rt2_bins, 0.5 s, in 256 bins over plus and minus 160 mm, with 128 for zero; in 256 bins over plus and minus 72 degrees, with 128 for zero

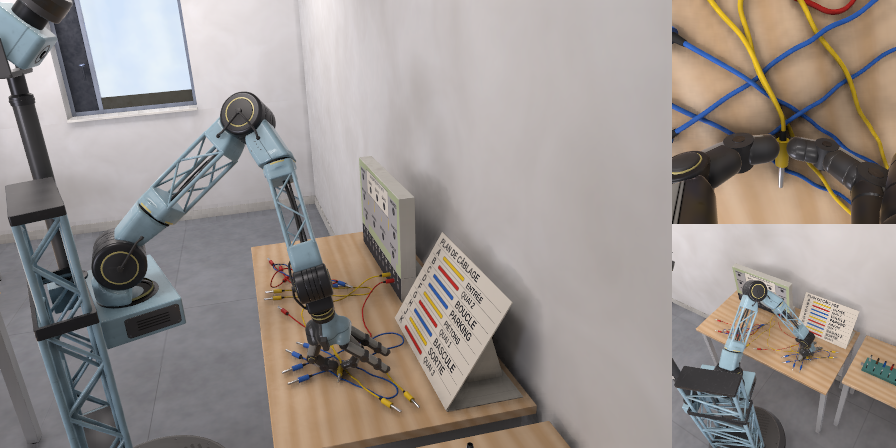R 485 -391 12, 22 3 -98, 77 -62 16, 6, tips 0 -17 158, 30 120 162, 0 13 161, -30 120 161. Base. Camera -82 -1439 888, 45 81 -37, 86 -51 -7

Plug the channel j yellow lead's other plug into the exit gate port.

0 130 127 157 128 128 128 255 128 130 127 128 120 133 128 124 126 128 123 132 128 128 128
